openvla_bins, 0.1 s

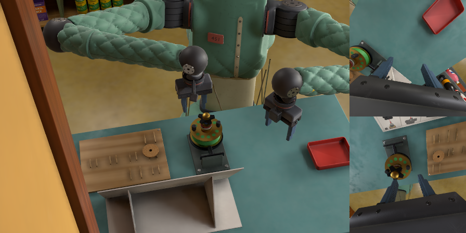R 64 -33 1766, 4 65 76, -98 18 -11, 53. L 331 40 1695, 3 66 75, 68 54 -50, 75. Camera 1514, -4 -66 -75

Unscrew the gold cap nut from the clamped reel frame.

131 128 128 128 136 139 122 128 128 128 128 128 128 174
